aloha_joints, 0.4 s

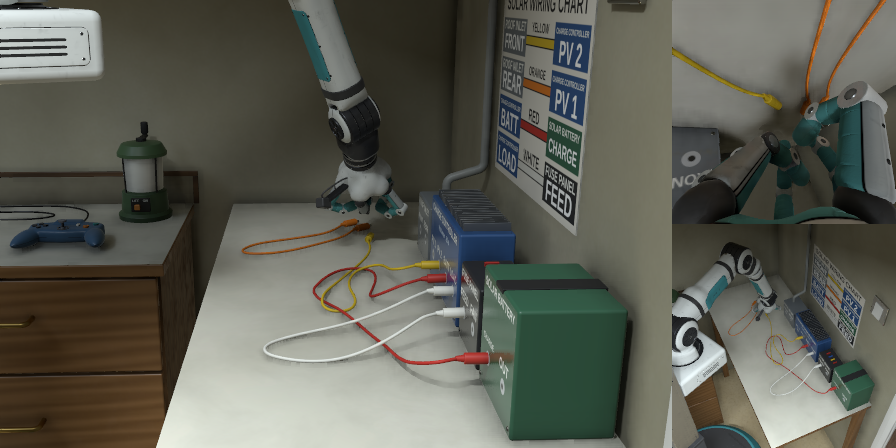R joints -10 73 82 -81 -22 46, 704 206 57, 38 44 -82, 53 62 58, 41, tips 0 28 100, 26 -8 108, 17 23 147, -16 23 147, -25 -8 109. Torso joints 880. Base. Camera -28 -1052 456, 45 85 -28, 89 -46 0
[-0.171, 1.273, 1.432, -1.409, -0.381, 0.806, 0.26, 0.000, 0.028, 0.100, 0.026, -0.008, 0.108, 0.017, 0.023, 0.147, -0.016, 0.023, 0.147, -0.025, -0.008, 0.109, 0.880, 0.000, 0.000, 0.000]

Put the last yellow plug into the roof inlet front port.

[-0.160, 1.359, 1.411, -1.213, -0.380, 0.637, 0.26, 0.000, 0.028, 0.100, 0.026, -0.008, 0.108, 0.017, 0.023, 0.147, -0.016, 0.023, 0.147, -0.025, -0.008, 0.109, 0.880, 0.000, 0.000, 0.000]
